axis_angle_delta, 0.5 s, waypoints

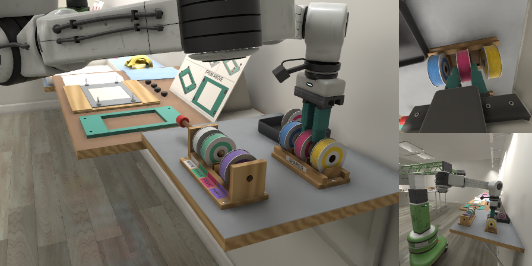R 874 -99 85, 0 0 -100, 6 -100 0, 24. Camera 381 -721 383, 33 87 -37, 94 -35 1

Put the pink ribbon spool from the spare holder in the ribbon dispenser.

position: -0.5 0.0 6.1; gripper: 1.4
